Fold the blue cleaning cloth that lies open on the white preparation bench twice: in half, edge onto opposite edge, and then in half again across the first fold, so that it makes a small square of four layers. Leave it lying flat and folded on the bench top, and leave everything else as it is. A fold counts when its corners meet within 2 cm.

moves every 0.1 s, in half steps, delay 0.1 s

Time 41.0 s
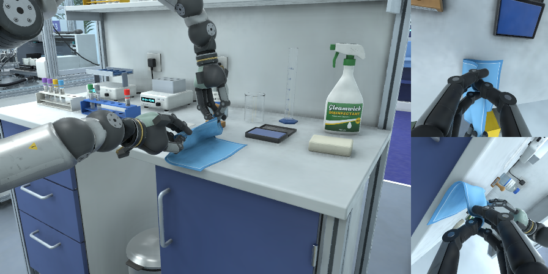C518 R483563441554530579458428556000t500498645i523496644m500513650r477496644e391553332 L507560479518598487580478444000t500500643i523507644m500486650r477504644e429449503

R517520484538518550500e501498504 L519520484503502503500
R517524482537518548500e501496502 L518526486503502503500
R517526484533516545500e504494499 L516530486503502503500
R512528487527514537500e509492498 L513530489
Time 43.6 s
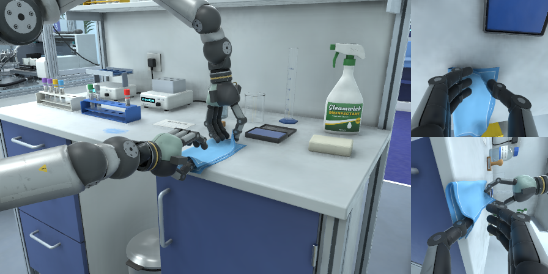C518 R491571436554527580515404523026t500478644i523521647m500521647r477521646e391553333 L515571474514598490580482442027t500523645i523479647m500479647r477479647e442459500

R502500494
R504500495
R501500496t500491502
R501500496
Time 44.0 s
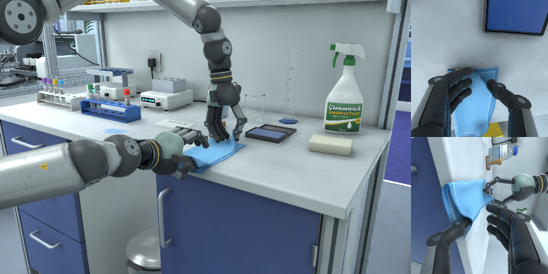C518 R492570436554527580515404523030t500474646i523521647m500521647r477521646e392552333 L515571474514598490580482442027t500523645i523479647m500479647r477479647e443459500

R510500488t500494502 L509498490
R523500477 L524496480
R529502469t500496501 L532494476
R526502466t500498500 L531488478
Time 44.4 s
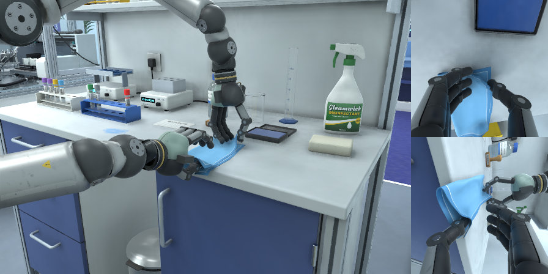C518 R496569432554527580515404523031t500472646i523521647m500521647r477521646e394550332 L520570471514598490579483442027t500523645i523479647m500479647r477479647e446461498

R517500463t500498500 L521474483
R504496464t500499500 L510458488
R494492463t500501500 L500452492500494500500
R489488457t500505499 L492454492500486500500
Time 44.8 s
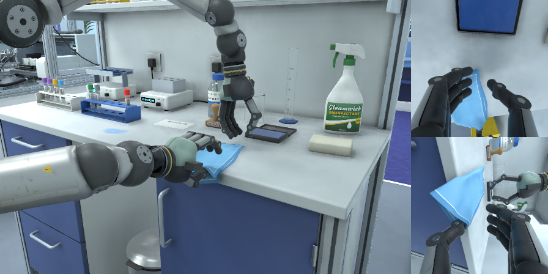C518 R498569424554528580515404523032t500472646i523521647m500521647r477521646e394549328 L523563468514598490581483443027t500523645i523479647m500479647r477479647e447459496

R486490454 L489462487500482500500
R483490456t500504499 L486468484500482500500
R483490456 L481472478500482500500
R481490457t500502499 L480478476500484500500
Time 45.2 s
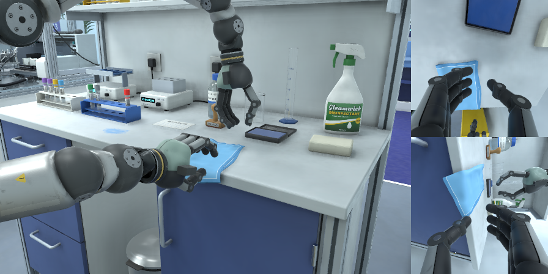C518 R495567414554528579515404523028t500476645i523521647m500521647r477521646e390550319 L521556464516598492588482455027t500523645i523479647m500479647r477479647e444455497

R484490469 L484488481500488500500
hold
L498498499
hold
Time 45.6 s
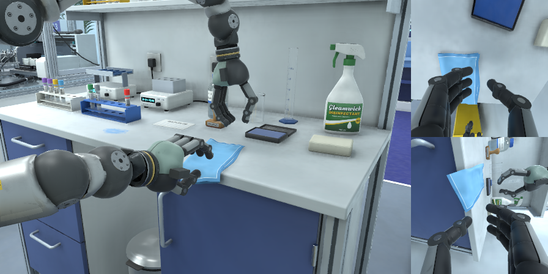C518 R494566410554528580515404523027t500477645i523521647m500521647r477521646e388551316 L519555462516598493590483460027t500523645i523479647m500479647r477479647e444455497

hold
hold
hold
hold
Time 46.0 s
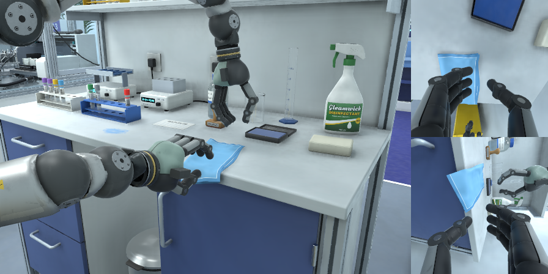C518 R494566410554528580515404523027t500477645i523521647m500521647r477521646e388551316 L519555462516598493590483460027t500523645i523479647m500479647r477479647e444455497

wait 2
R492498483498500501500 L482500489499474504500t500501500i500499500m500499500r500499500
R487496465495500503500 L470504479500448506500t500504500i500495500m500496500r500496500
R484494452495500505500 L466508474500438508500t500507500i500492500m500492500r500492500
R483490450495500505500e492488460 L470510475499438510500t500510500i500490500m500490500r500490500
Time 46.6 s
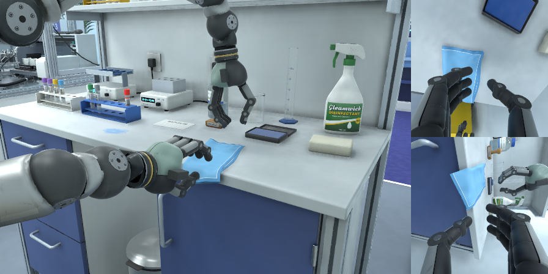C518 R492566405553530579517405525027t500477645i523521647m500521647r477521646e387550311 L516556459514599496598485484031t500525645i523476647m500476647r477476647e445457497

R484488446495500503500e491486458 L472512480497438510500t500512500i500489500m500489500r500489500e518510488
R481490443495500503500e488486459 L474516482498438508500t500511500i500490500m500490500r500490500e517512490
R479488440495500505500 L475516485500438508500
R478486438495500505500 L477518485499438510500
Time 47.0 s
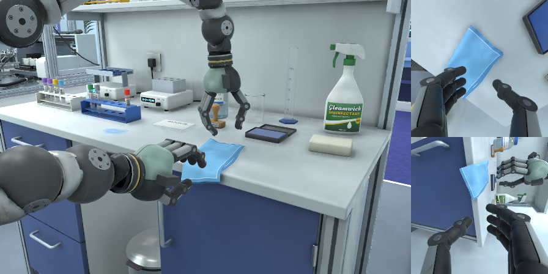C518 R489565393553535577520406529027t500477645i523521647m500521647r477521646e384548302 L510559455508600500595492530055t500537645i523464647m500464647r477464647e449459495

R477484433495498503500 L479520486497436510500
R476484431495498503500 L482520489498440508500
R474478422492500506500 L484524491498444506500
R471472417490500507500 L484528491499450504500
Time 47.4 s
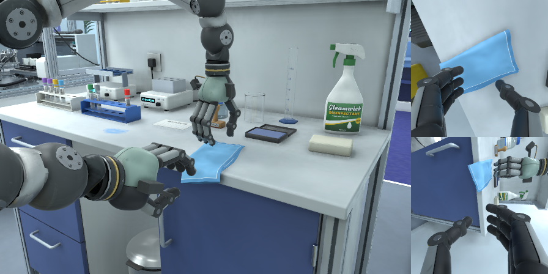C518 R484562378552540576523408533027t500477645i523521647m500521647r477521646e379544291 L506564452501600500572499570060t500540645i523462647m500462647r477462647e452464495

R471468417488500507500 L485530494499458502500
R473464420490498507500 L489528495500466500500
R476468435492498506500 L493522496500476500500
R481472447493500504500 L494518498500482500500
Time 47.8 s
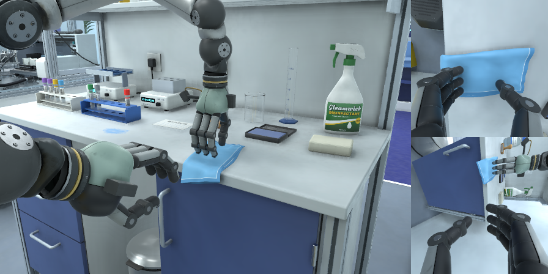C518 R478555360549549572528413540027t500477645i523521647m500521647r477521646e375536281 L504571450500600500548500588060t500540645i523462647m500462647r477462647e454469495

R486480461495500505500 L496514499501486498500
R490484470497500503500 L494510498501490498500
R493490481 L496504499500494500500
L498504501i500499500r500499500
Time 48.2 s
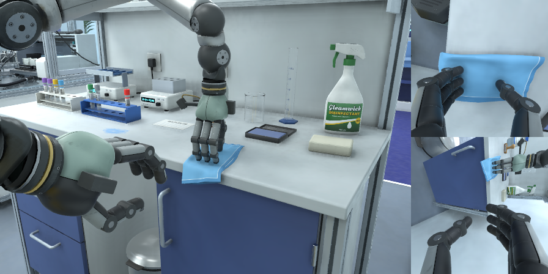C518 R476551352548553570530415543027t500477645i523521647m500521647r477521646e374533278 L504574450500600500539500592060t500540645i523462647m500462647r477462647e454470495

hold
Lm500499500
Li500499500
Lt500500499r500499500
L496504507500506500500m500499500
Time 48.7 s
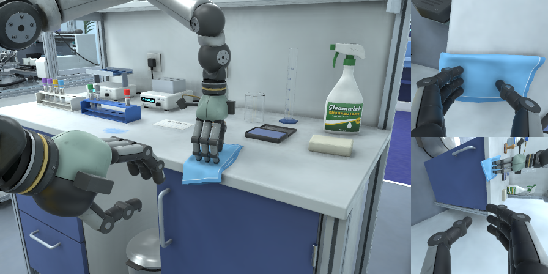C518 R476551352548553570530415543027t500477645i523521647m500521647r477521646e374533278 L504574450500600500538500592060t500540645i523462647m500462647r477462647e454470495

L496504515500518500500i500499500
L496504522502524501500t500501500
L497504524502524499500
L498504522502522499500
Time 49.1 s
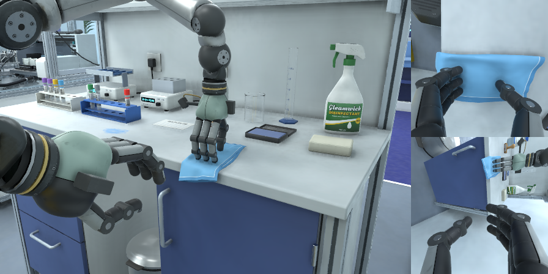C518 R476551352548553570530415543027t500477645i523521647m500521647r477521646e374533278 L504574453500600499550500587061t500539644i523461647m500461646r477461646e452470497

L497504520502520501500
L496500513502512501500t500502500i500501500m500501500
L496496507502506499500
L495482503505502497500t500502501i500501500
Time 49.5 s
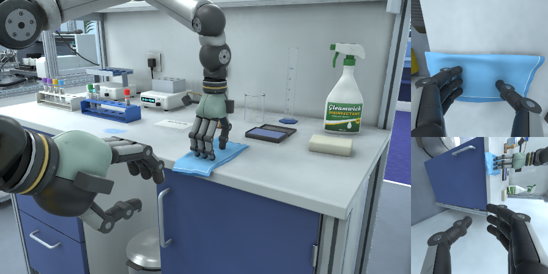C518 R476551352548553570530415543027t500477645i523521647m500521647r477521646e374533278 L504574456500600500559500581061t500540644i523461646m500461646r477461646e452470498

L493458496508500494500t500501501i500501500r500501501
L483448479513498491500t500499500r500501500
L467454462518496486500
L461464448523494484500t500499500
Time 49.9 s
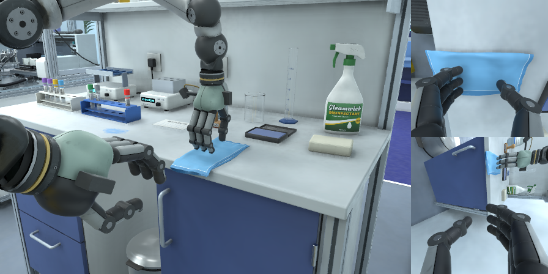C518 R476551352548553570530415543027t500477645i523521647m500521647r477521646e374533278 L502566453505600507558491581062t500541645i523461646m500461646r477462647e451463495

L458472443526496482500
L457478438525498484500
L456484436523498484500
L461490448516500488500
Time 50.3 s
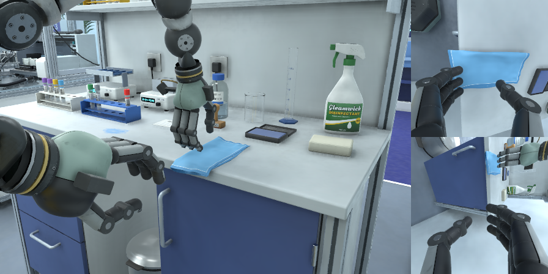C518 R476551352548553570530415543027t500477645i523521647m500521647r477521646e374533278 L494560440517595526553469579061t500540645i523461646m500461646r477462646e458450474

L479494478507500496500
L494496498
hold
L498498501498500499500
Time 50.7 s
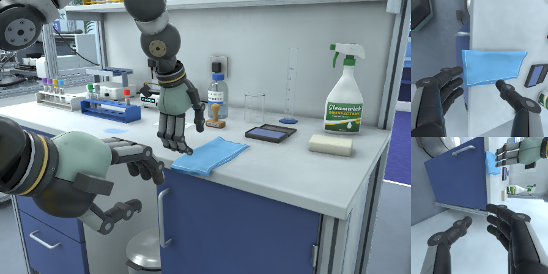C518 R476551351548553570530415543027t500477645i523521647m500521647r477521646e374533278 L490560435521592532552462576061t500540645i523461646m500461646r477462646e460448468

L498498499
hold
L497506497505500495500
L491518493515500490500
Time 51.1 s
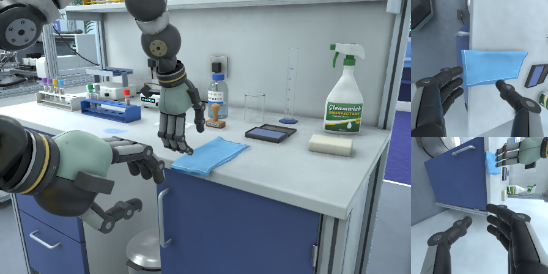C518 R476551352548553570530415543027t500477645i523521647m500521647r477521646e374533278 L490560435522592532552462577061t500540645i523461646m500461646r477462646e461448466

L491528489523500486500
L489532487525500484500
L490538491518500486500
L494548498e530544446
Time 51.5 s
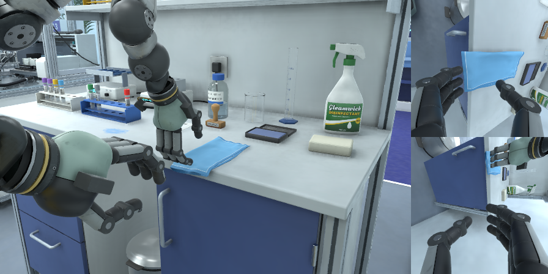C518 R476551351548553570530415543027t500477645i523521647m500521647r477521646e374533278 L489567433531583546547444569061t500540645i523461646m500461646r477462646e468450443

L500546506e523544484
L506536516e515530500
L511522522e509520513
L514508523
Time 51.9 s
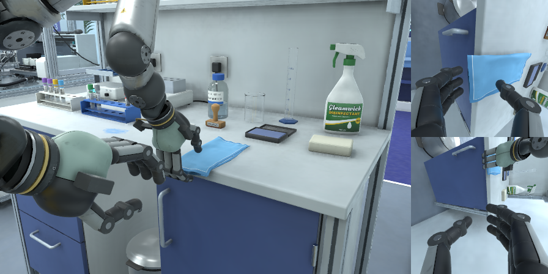C518 R476551352548553570530415543027t500477645i523521647m500521647r477521646e374533278 L490576436532582548546443568061t500540645i523461646m500461646r477462646e471457442

L511498520
L506492514
L504486509
L499480504
